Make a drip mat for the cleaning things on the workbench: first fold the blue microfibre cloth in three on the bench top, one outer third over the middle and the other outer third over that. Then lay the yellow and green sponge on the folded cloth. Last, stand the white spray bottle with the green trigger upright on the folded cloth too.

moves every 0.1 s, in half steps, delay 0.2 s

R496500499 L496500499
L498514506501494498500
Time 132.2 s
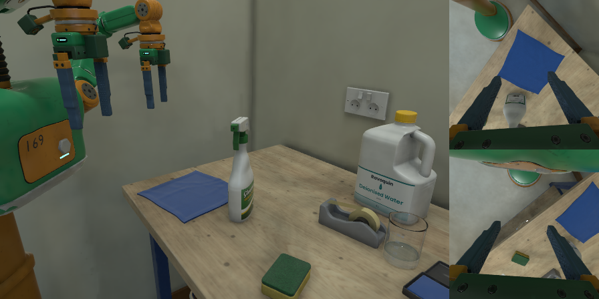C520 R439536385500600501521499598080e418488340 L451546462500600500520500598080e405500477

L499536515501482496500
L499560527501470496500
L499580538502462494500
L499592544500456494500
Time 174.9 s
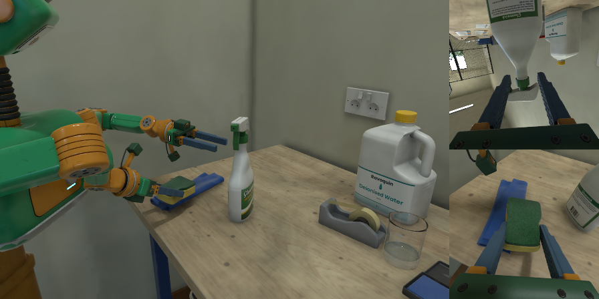C520 R461601445554551567579497439051e444549362 L496570443587508452548500588045e395562487

R487518519e484588503 L498498495
R494506504502500501500
hold
R498500499
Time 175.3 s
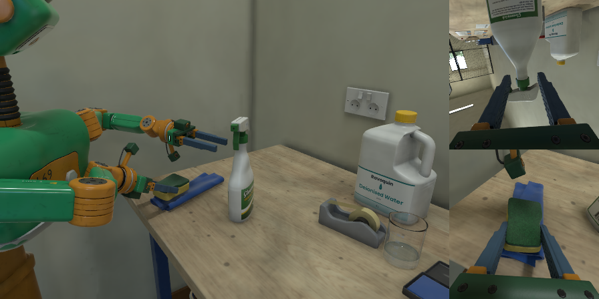C520 R458605452553550568580498440051e442566363 L496570443587508452548500588045e395562487

R498502499
R504506501499500497500e495516502
R509512499496502494500e490528505
R507516498496502492500e488530504
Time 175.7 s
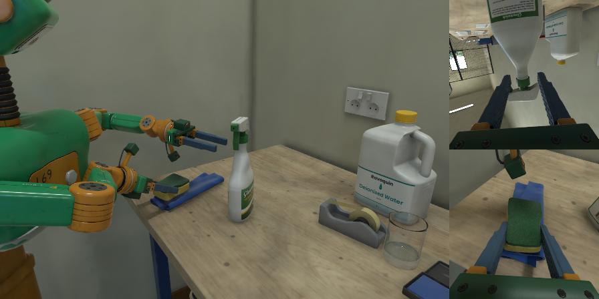C520 R458605452553550569580498440051e441569363 L496570443587508452548500588045e395562487

R503516499498502495500e488526504
R499510497
hold
hold
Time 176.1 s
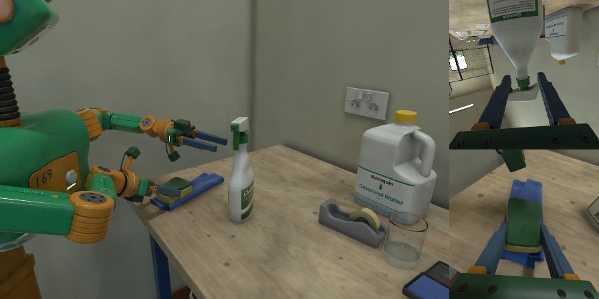C520 R460608452556550566579494439051e439574363 L496570443587508452548500588045e395562487

hold
R499500497
R499500497498500499527 L497498497500500500497
hold
hold
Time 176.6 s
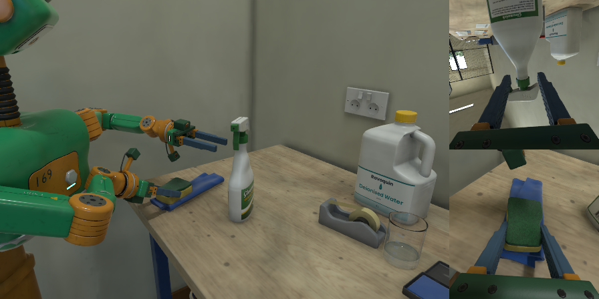C520 R460609452556550566579494439051e439574363 L496570443587508452548500588043e395562487

hold
R498494499
R499474497
R500452489 L499498497
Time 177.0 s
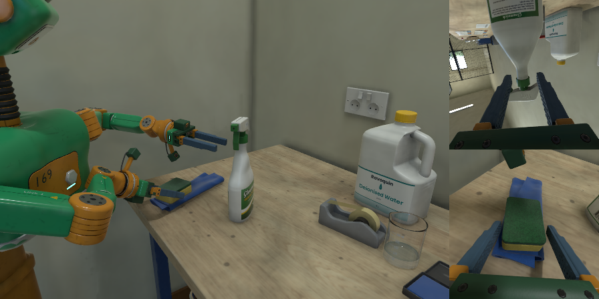C520 R460609452556550566579493439078e439573363 L496570443587508452548500588042e395562487

R506442466501500503500 L508498490
R514446439501502504500 L518498481
R523464415499504504500 L527496472
R526482399498504506500 L534496465
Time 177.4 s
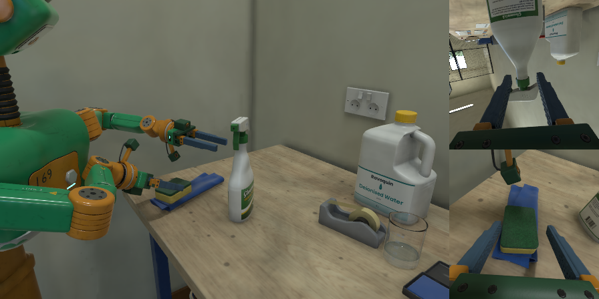C520 R460599447555551566579494439078e443568357 L497569442587508452548500588042e399559489

R529492391499504508500 L538498465
R526494393497504508500 L539498469498500499500
R525494396497504508500e480484397 L540498472
R522494404497504508500 L537498475
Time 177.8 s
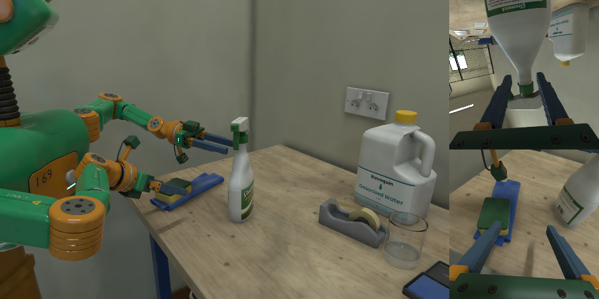C520 R465595429554553565578497438078e445565341 L504569437587509452548500588042e409552490

R519496420 L530500481
R514496439499502504500 L522500487500498500500
R505498468 L511498493
R502500488
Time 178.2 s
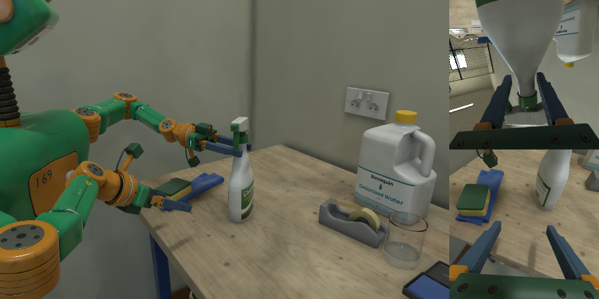C520 R470593410553556564577500436078e439561320 L512569432587509451549500587042e420552489

hold
hold
hold
L497500497
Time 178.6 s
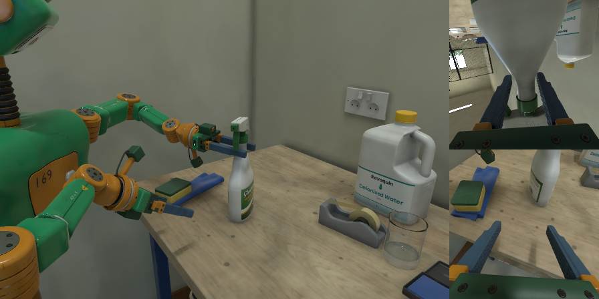C520 R471593406552557563577501436078e437559317 L514569431587509452548500588042e422553489

hold
R499502497
hold
hold
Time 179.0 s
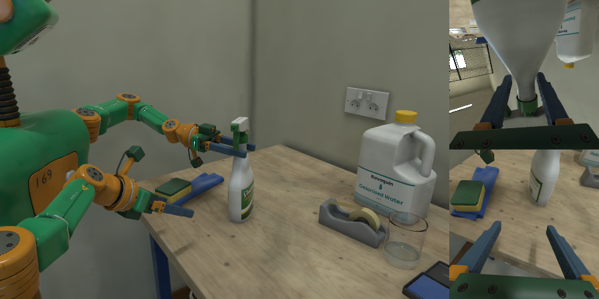C520 R472593406553557563577500436078e437559317 L514569431587509452548500588042e422553489

hold
L496498499500500500460
L496498499500500500460
L499498497500500500462
L499500497
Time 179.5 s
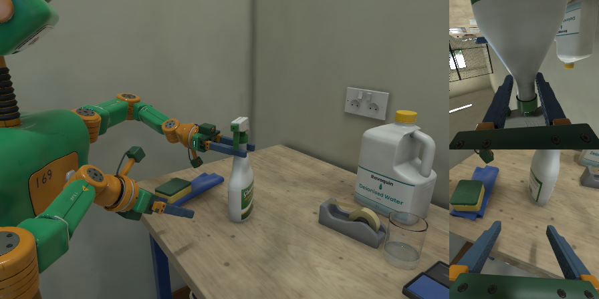C520 R472593405553557563577500436078e437559317 L514569431587509452548500588030e422553489

R497500497 L497492497
L496476499
L492458505501502498500
L481444517501510498500
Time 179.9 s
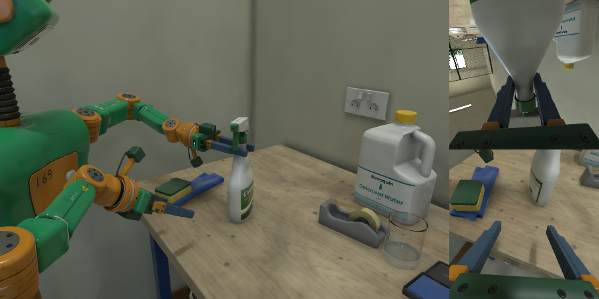C520 R472594405552557563577501436078e437560316 L514568431587510452548501588030e421552489

L473444526501512496500
L471464534503512497500
Re499500502 L472482535501510496500e467534503
L474490537501510498500
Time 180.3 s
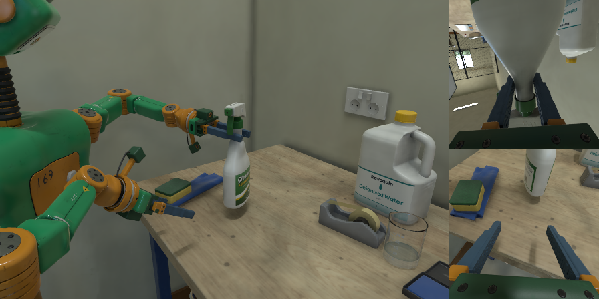C520 R472593405552557563577500436078e437560316 L509560437583510445555500583030e414549490

L466494545501512498500
L456494556501518498500e470546495
L449492564501520498500e477550494
L446494567500520500500e494542494
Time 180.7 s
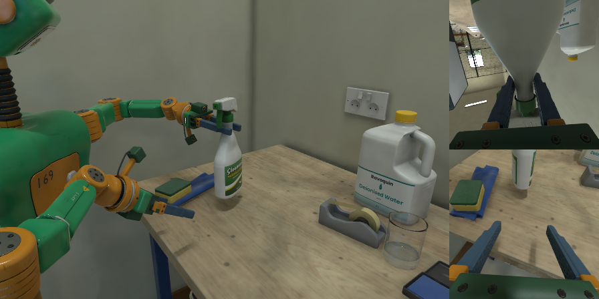C520 R472594405552557563577501436078e437559316 L502559447577510436564500577030e406558490

L448496566500520500500e504530495
L451496565501520498500e516518497
L454496558501518498500e520510499
L454498549498516499500
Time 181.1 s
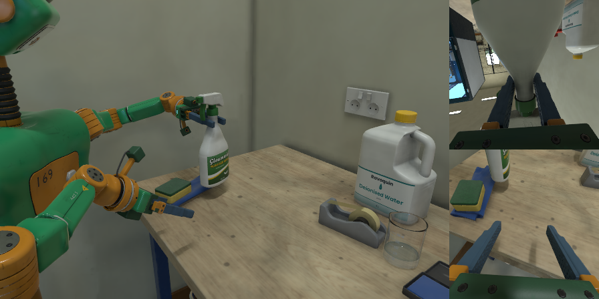C520 R472593406552557563577500436078e437559316 L491559461566510425575500566030e406565489

L464506534500512500500
L475512516e511512498
L485510505500502500500e508514496
L492502497498502499500e506502500
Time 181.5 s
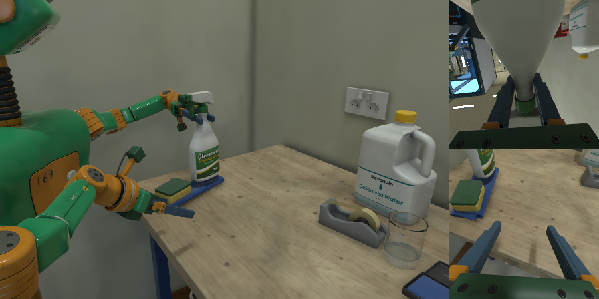C520 R472593406552557563577500436078e437559316 L484560469559509420581500559030e408566489

L495498496e506496502
hold
hold
hold
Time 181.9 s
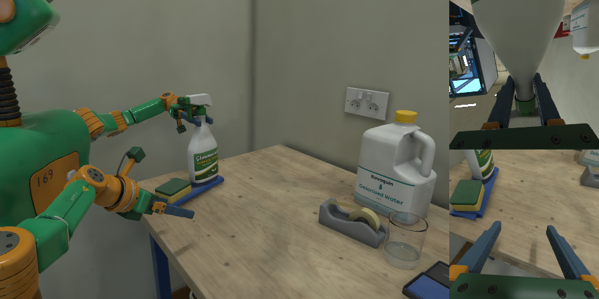C520 R472594405552557563577501436078e437559316 L484561470558509419581500558030e408567489

L496500494
L496504492
L495504492
L495504492
L496506494
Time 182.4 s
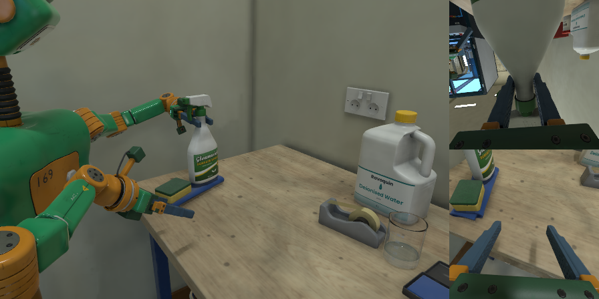C520 R472594406552557563577500436078e437559316 L484562469558508419581500558030e408567488

L495508496
L494508498
L494508498
L495508496e505508498
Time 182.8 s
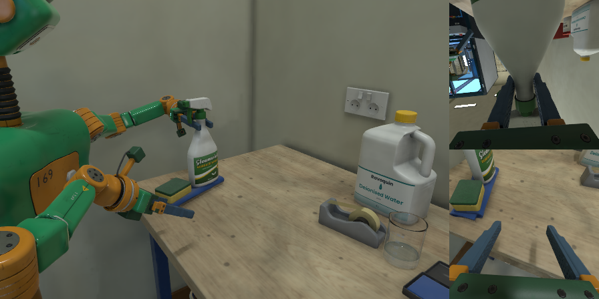C520 R472594405552557563577500436078e437559316 L484565468558508419581500559030e407568488

L495508496e505510498
L496508499e505506498
L496512499
L497496497
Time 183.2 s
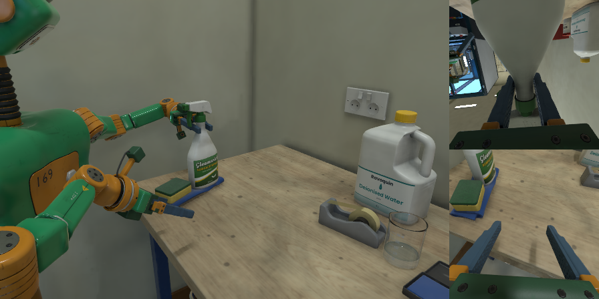C520 R472594405553557563577500436078e437559316 L483567468558508419581500558030e408570488

hold
L500498500
hold
hold
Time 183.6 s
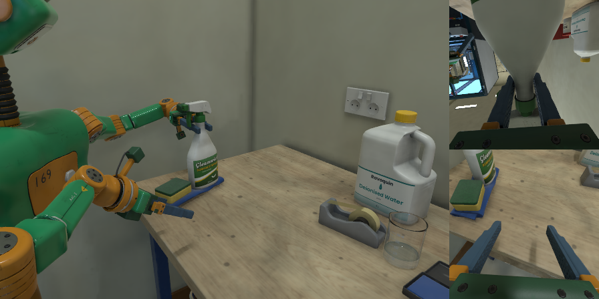C520 R472594406552557563577501436078e437559316 L484567468558509419581500558030e408570488

hold
L497502497502500501514
hold
hold
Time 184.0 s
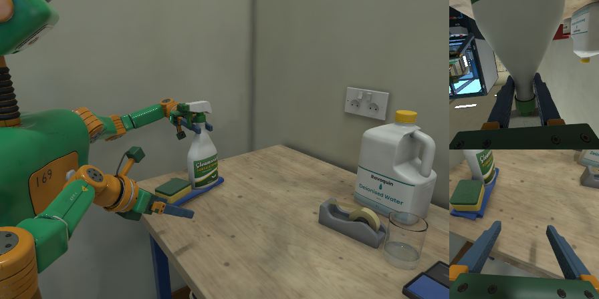C520 R472593405553557563577500436078e437559316 L483567468558508419581500558030e408570488

L498500499
hold
hold
hold
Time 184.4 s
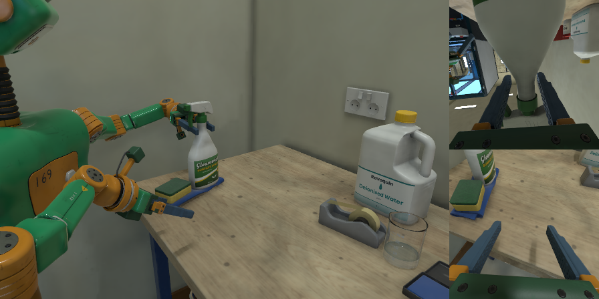C520 R472593405553557563577500436078e437559316 L483567468558509419581500558044e408570488

hold
L488498509
L478498524
L469500538500496500500
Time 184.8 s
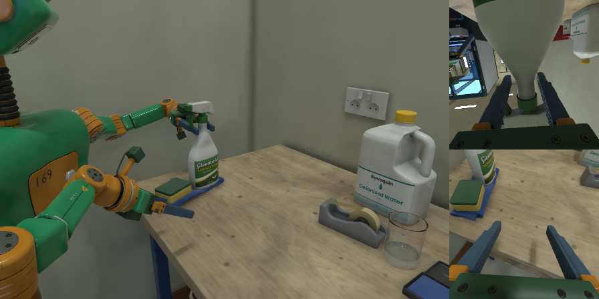C520 R472594405553557563577500436078e437559316 L483567468558509419581500558044e408570488

L462498546500492500500
L452496544500488500500
L445494535500484500500
L439492522500482500500
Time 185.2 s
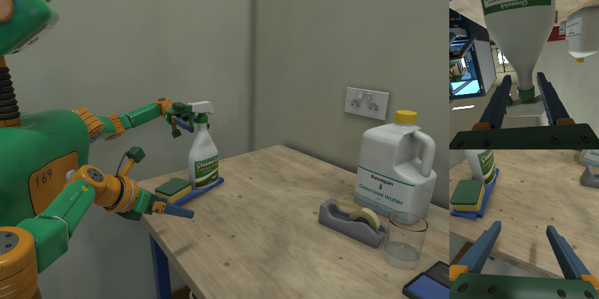C520 R472594405552557563577501436078e437559316 L477567477562509422579500562044e405570487

L438490513500484500500
L444490507500486500500
L458492504499490497500
L476496502
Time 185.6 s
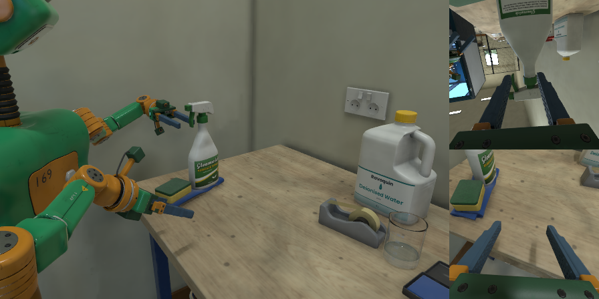C520 R471593405552557563577501436078e437559316 L465566482571510431570500572044e393573484

L490498498
L497500497500500500500
hold
hold
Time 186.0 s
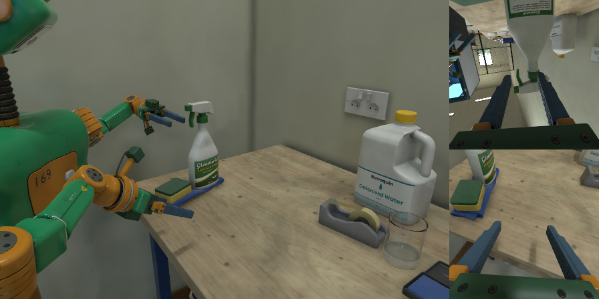C520 R471593405553557563577500436078e437559316 L461565483574509433567500574044e391574482

hold
hold
hold
hold
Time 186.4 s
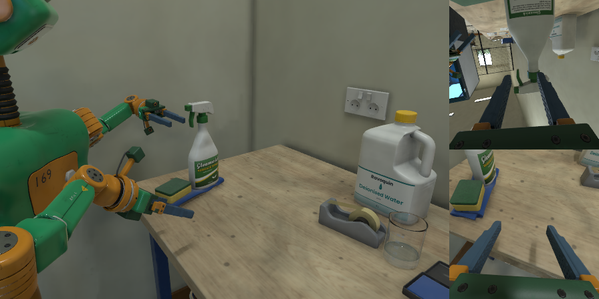C520 R472593405553557563577500436078e437559316 L461565483574509433567500574044e390574482

hold
hold
hold
hold
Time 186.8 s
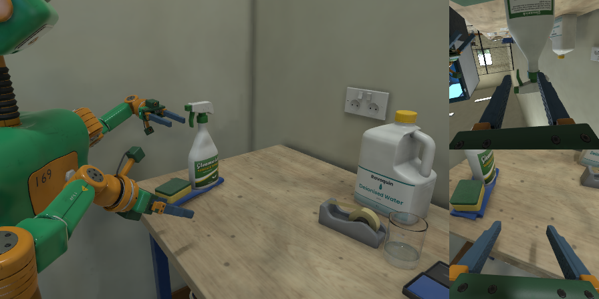C520 R472593405553557563577500436078e437559316 L461565483574509433567500574044e390574482

hold
hold
hold
hold
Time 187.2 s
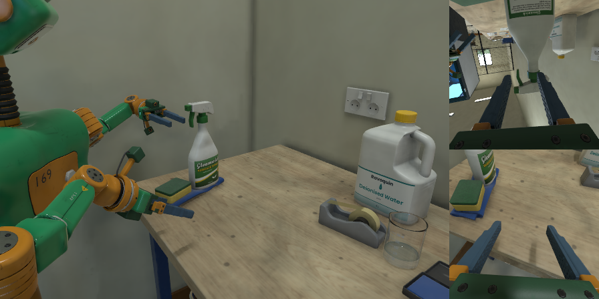C520 R472593405553557563577500436078e437559316 L461565483574509433567500574044e390574482

done
